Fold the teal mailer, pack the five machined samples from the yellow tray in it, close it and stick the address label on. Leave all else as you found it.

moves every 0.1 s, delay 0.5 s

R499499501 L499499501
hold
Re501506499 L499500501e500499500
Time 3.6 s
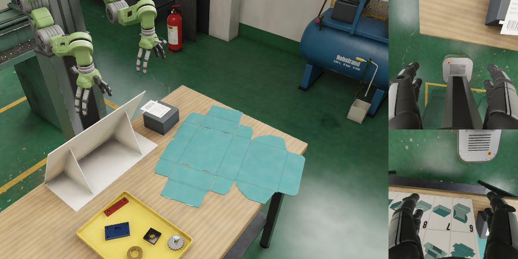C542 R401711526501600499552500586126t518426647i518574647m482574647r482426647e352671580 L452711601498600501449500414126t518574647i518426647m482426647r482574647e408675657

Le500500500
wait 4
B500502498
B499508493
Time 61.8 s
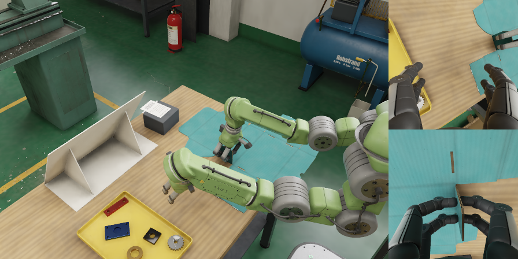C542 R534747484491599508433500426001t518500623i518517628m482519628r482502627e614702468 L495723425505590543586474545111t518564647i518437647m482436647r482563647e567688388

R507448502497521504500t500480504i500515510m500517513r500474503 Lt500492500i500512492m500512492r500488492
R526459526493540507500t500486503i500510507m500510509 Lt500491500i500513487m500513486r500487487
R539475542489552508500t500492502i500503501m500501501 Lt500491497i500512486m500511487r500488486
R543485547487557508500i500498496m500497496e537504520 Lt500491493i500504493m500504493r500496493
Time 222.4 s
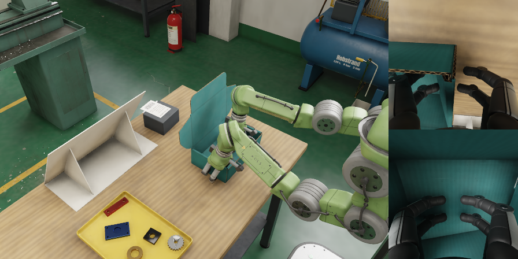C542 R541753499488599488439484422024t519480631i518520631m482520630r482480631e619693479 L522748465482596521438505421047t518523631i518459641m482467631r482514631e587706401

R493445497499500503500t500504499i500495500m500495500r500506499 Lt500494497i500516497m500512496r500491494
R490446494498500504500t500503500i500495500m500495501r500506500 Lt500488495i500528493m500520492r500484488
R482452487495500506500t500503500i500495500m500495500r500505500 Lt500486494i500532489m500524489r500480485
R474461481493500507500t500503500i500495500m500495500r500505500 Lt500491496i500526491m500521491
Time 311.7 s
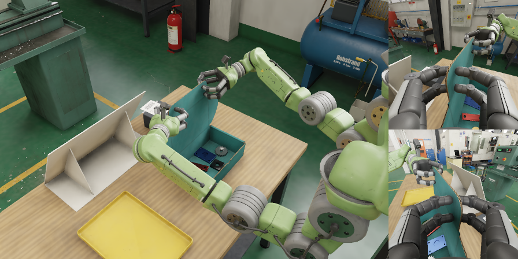C542 R508685509416526452450499586002t519493630i518510630m482511630r482493630e607681476 L483687478522527594597503476001t518510630i518493631m482492630r482509630e536687380

R503499498509498505500 L503499496503502510500
R506500495518496510500 L505499494505504520500
R507500494522495513500t500506497 L507499493506506525500
R508500493523494513500 L508499493506506525500t500495498r500487492
R507502494524494513500r500513491 L507501494506506526500
R506503494525494513500 L507502495506506527500
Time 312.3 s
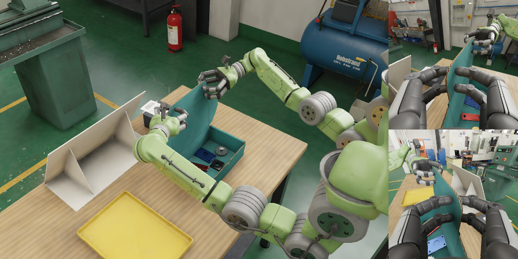C542 R508685509416526452450499586002t519493630i518510630m482511630r482493630e607681476 L483687478522527594597503476001t518510630i518493631m482492630r482509630e536688379

R506505494525494513500 L508503494506507528500
R507505493525493513500t499504499r500514490 L508503494506507528500
R507507493527493514500 L507506495506507530500t500496499i500511495r500486491
R506509494528493515500i500490496 L506507495507507531500
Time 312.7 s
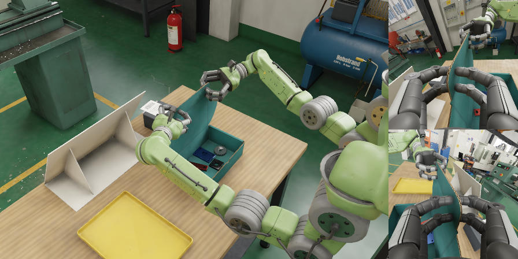C542 R511685507416525452446463576000t519494629i518510630m482509631r482493631e609686474 L486686475521526594587538470000t518509629i518493629m482493631r482510631e538692378

R505510494528493515500 L506509495507507532500
R505510495529493515500 L505509496507507532500
R503511496530493516500 L504510497507508533500i500509497r500486490
R501511497530492517500 L502511498507508534500
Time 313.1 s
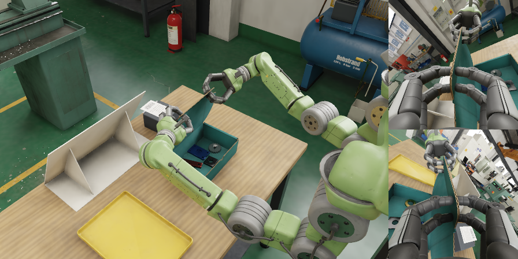C542 R514687504416525453450431552000t518494629i518509628m482508631r482493630e611690472 L488687473521526594563570467000t518509629i518494628m482495630r482510631e540696376

R500512498531492517500 L501512499508508534500
R500511498528493514500 L501511500507507530500
R501504498511497505500 L501504499502503512500
R502496498492502495500 L502496499497497492500t500494496i500509495m500508496
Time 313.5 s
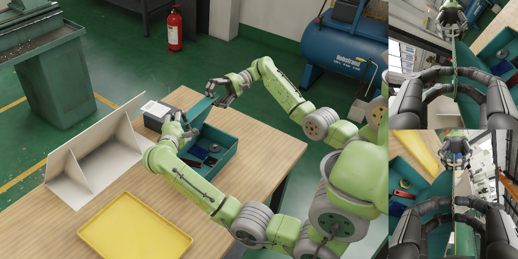C542 R516692502415525454465407515000t518494629i518509628m482508630r482493630e612696471 L491690472520525595523593471000t518510629i518494628m482495630r482510631e542701375

R501491498482505489500 L501491499494494480500
R501490499480506488500 L501490499494494477500
R500490499479506488500i500491496m500490494r500514489 L500490500494494477500r500485489
R500491500479506488500 L499491500495494477500
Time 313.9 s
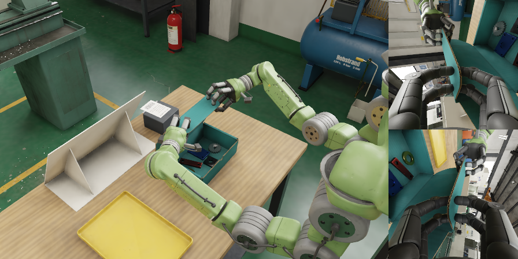C542 R516696502414524454486404475000t518493631i518509629m482509629r482493630e613699470 L492695472519523595479596481000t518510631i518494630m482494628r482510631e543704375

R500491501479506488500 L498491500495494477500
R500491501481506489500 L497492500495494478500
R501494501488505493500 L498494500496496486500
R501497500
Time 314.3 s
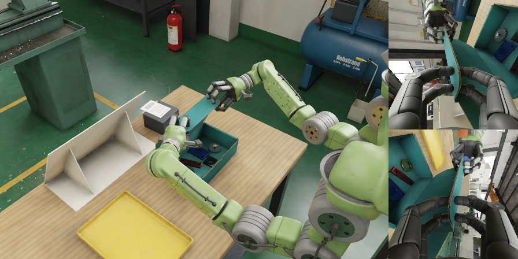C542 R516693502415524454472404501000t518493630i518509629m482509629r482493630e613697471 L492692472519525595507596473000t518510630i518494629m482494629r482510631e543702375

hold
R502499499501500500500 L501498498500499501500
hold
Rt501504498i499492497r500514489 Li500508497m500509494r500486488
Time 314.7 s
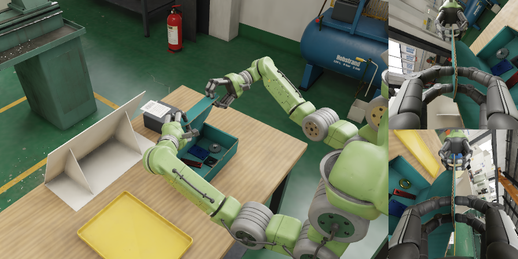C542 R516690503415525453458414530000t518494630i518508629m482509629r482494630e612694471 L490689472520525595539587469000t518509629i518494629m482494630r482509631e541699375

Rt501503499i500494498m500492496r500511492 L500499498t500497499i500506498m500507496r500489492
Rt500501500i500498500m500497499r500504498 Lt500499499i500502499m500502498r500496497
Rt500499500i500501500m500501500r500499500 Lt500501500i500499500m500499500r500501500
Rt500498500 Lt500501500r500501500
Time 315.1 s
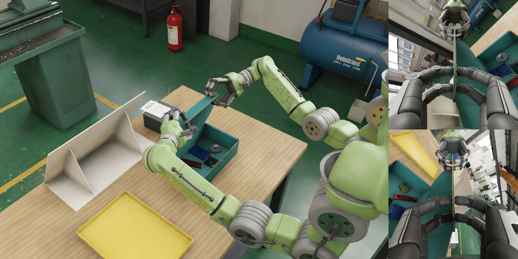C542 R516690503415525453458415532000t518494630i518509629m482509629r482494630e612694471 L490689472520525595541586469000t518509629i518494629m482494630r482509631e542699375

R501499499i500502499m500502499r500498499 Lt500502500i500498500m500498500r500502500
Rt499497499i500502499m500502499r500498499 Lt500502500i500498500m500497500
Rt499494500i500506500m500506500r500493500 Lt500506500i500493500m500493500r500506499
Rt500488502i500513501m500511501r500487501 Lt500511501i500487501m500487501r500511500
Rt500488501i500515501m500511501r500487501 Lt500509502i500487501m500488501r500510500
Ri500513500m500506500 Lt500505501
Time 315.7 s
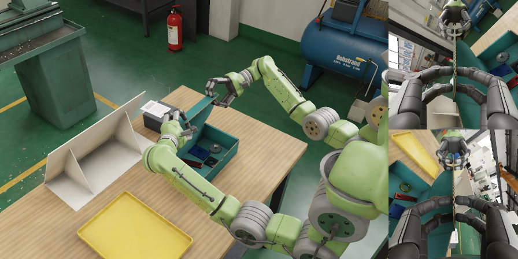C542 R516690503415525453458415531002t519492630i518510630m482510630r482493630e612694471 L490689472520525595541586469001t518511630i518493629m482493630r482511631e542699375

Ri500504500m500502500 Lm500496500
Ri500498500
Ri500495500
Rt501500500
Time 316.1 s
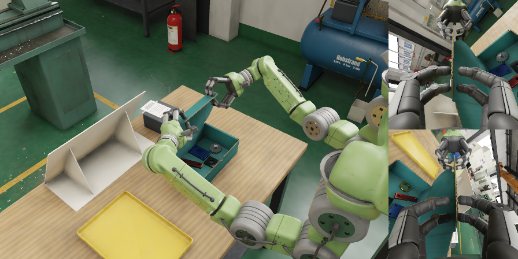C542 R516690503415525454458415531021t518483631i518520630m482518630r482484630e612694471 L490689472519525595541586469019t518519630i518484630m482484631r482518631e542699375

Ri500497500
Ri500497500
Ri500497500
Ri500497500
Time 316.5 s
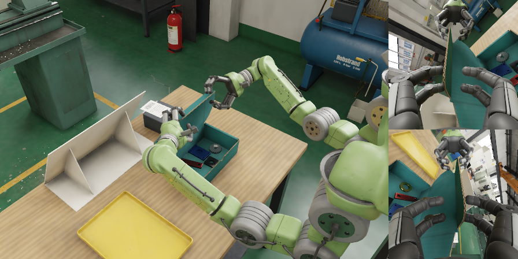C542 R516690503415525454458415531033t518477630i518526630m482522630r482478631e612694471 L490689472519525595541586469028t518522631i518477631m482478631r482522631e542699375

hold
hold
hold
R501499499
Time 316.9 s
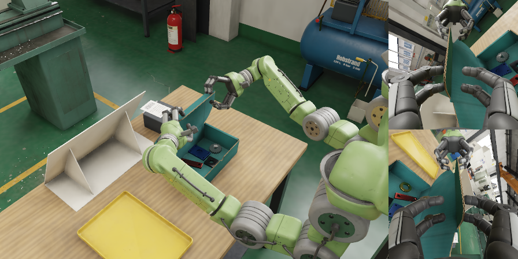C542 R516690503415525454458415531030t519477630i518524631m482522630r482478631e612694471 L490689472519525595541586469028t518522631i518478631m482478631r482522631e542699375

R501499498
hold
hold
R501499499
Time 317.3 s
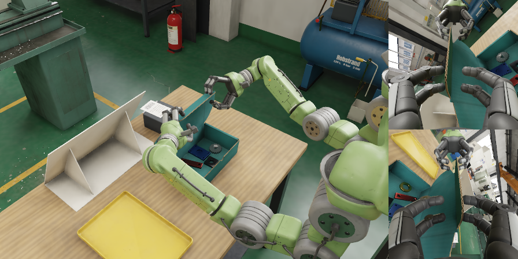C542 R516690503415525454458415531029t519477630i518522631m482522630r482478631e612694471 L490689472519525595541586469028t518522631i518478631m482478631r482522631e542699375

hold
R511496504 L498496488
R529490514 L492492467
R535489523497501494500 L485491458495499496500
R525494528492503483500i500500499 L480495467486497487500
R512500530488506475500i500501500 L476501479479494481500
R506504531487508471500 L473504483476492479500
R506506531487510471500 L472506484476491479500
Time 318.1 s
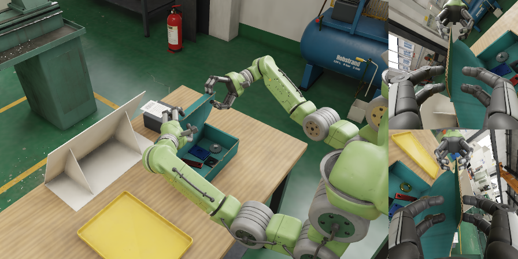C542 R518689504415525454458415531029t519477630i518522631m482522630r482478631e614693472 L489688469519525595541586469028t518522631i518478631m482478631r482522631e542699373

R507506529488511472500 L474506485476489481500
R506511524490511473500 L479512490477488483500
R501519520492511475500e484479517 L483519495478488485500
R497520513494510481500e486491512 L488520499484491489500
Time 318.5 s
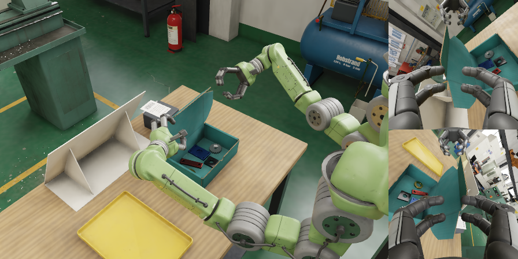C542 R527688516420540454441432544028t519477630i518522630m482522630r482478631e613682481 L480688457520540589558568456028t518522631i518478631m482478631r482522631e534690372

R497512506 L494511500492495495500
hold
R501499498501500500500
hold
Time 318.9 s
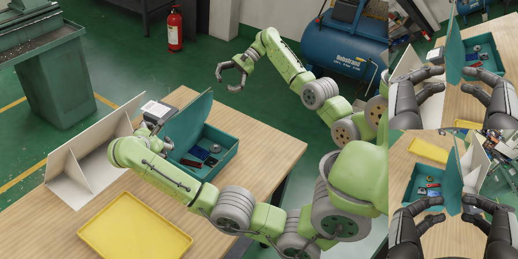C542 R529693528434561456429468562029t519478630i518522631m482522630r482478631e608669490 L470694451522562576580534450028t518522631i518478631m482478631r482522631e525678376

L501499499500500500500
hold
hold
hold
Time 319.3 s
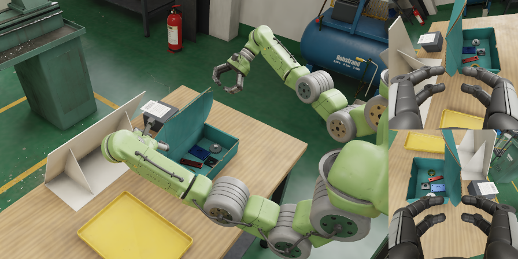C542 R528698531439567458430479568029t519478630i518522631m482522630r482478631e606669491 L467699451522568570585522452028t518522631i518478631m482478631r482522631e524676377

R489504501497500495500 L493504510497500495500
R477509502493501491500 L487509520493500491500
R473514496494501492500 L492514526494500492500
R477520488497501495500 L502520525496500496500
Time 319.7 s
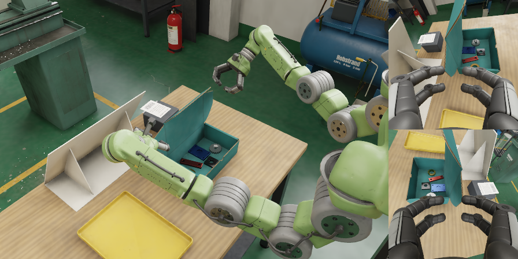C542 R528698531439567458430479568029t519478630i518522631m482522630r482478631e606669491 L467699451522568570585522452028t518522631i518478631m482478631r482522631e524676377

R484521482 L512522522
R489518481500500500500 L516517518
R495511487 L513511510
R498504494 L505504503
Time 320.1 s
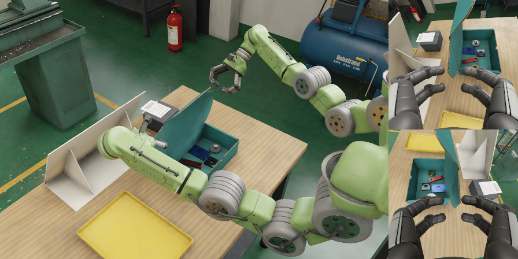C542 R522700531445569454429489569029t519477630i518522631m482522630r482478631e599663495 L464701457528570566586512450028t518522631i518478631m482478631r482522631e516669383

R500501498
hold
hold
hold
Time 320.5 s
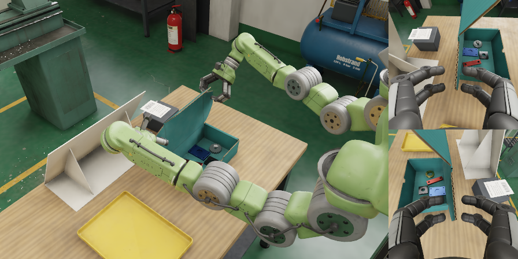C542 R515709525447570453428492569029t519477630i518522631m482522630r482478631e596668492 L468710466530571564586509450028t518522631i518478631m482478631r482522631e519674387

hold
R502498498
R502498498 L502499499
L502499499
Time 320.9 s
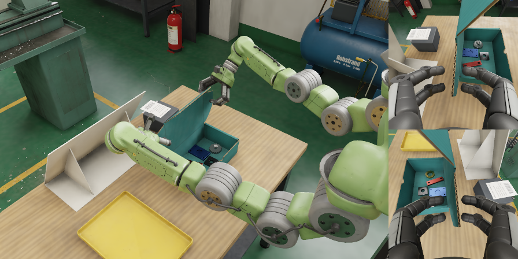C542 R515710525447570453428492569029t519477630i518522631m482522630r482478631e596668492 L468710466529571564586509450028t518522631i518478631m482478631r482522631e519674387

hold
hold
Rt500505500i500495500m500495500r500505500 Lt500493500i500505500m500505500r500495500
hold
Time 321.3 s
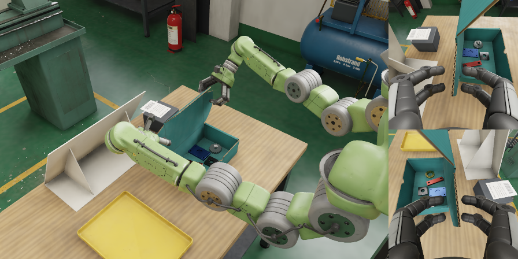C542 R515709525446570453428492569029t519477630i518522631m482522630r482478631e596668491 L468710466529571564586510450028t518522631i518478631m482478631r482522631e519674387

Ri500495500m500495500r500505500 Li500505500m500505500r500495500
Rt500503500i500495500m500495500r500505500 Lt500497500i500505500m500505500r500495500
Ri500495500m500495500r500505500 Li500505500m500505500r500495500
Rt500503500i500495500m500495500r500505500 Lt500498500i500505500m500505500r500495500
Rt500503500i500495500m500495500r500505500 Lt500497500i500505500m500505500r500495500
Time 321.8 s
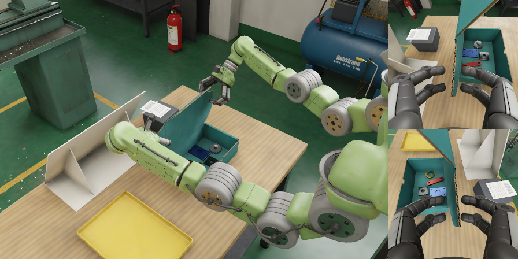C542 R515709525446570453428492569022t519481630i518519631m482519630r482481631e596668491 L468710466529571564586510450020t518517631i518481631m482481631r482519631e519674387

Rt500504500i500495500m500495500r500505500 Lt500496500i500505500m500505500r500495500
Rt500504500i500495500m500495500r500505500 Lt500496500i500505500m500505500r500494500
Rt500504500i500500499m500495500r500505500 Lt500496500i500505500m500505500r500494500
Rt500504500m500495500r500505500 Lt500501499i500505500m500505500r500499499
